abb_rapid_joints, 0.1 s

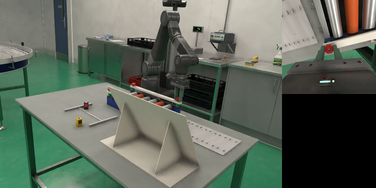R joints -69 36 84 0 60 80, 297 444 116, 0 0 -100, -19 -98 0, 29. Torso joints 456. Base. Camera 1420 1218 569, -68 -66 -31, -71 71 6
MoveAbsJ [-69.4,35.9,84.2,0.0,59.9,80.2], vmax, fine, tool0;
g_MoveTo 28.8;
Set_torso [455.6];
Set_base [0.0,0.0,0.0];

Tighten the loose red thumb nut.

MoveAbsJ [-69.5,35.9,84.1,0.1,60.1,106.8], vmax, fine, tool0;
g_MoveTo 22.6;
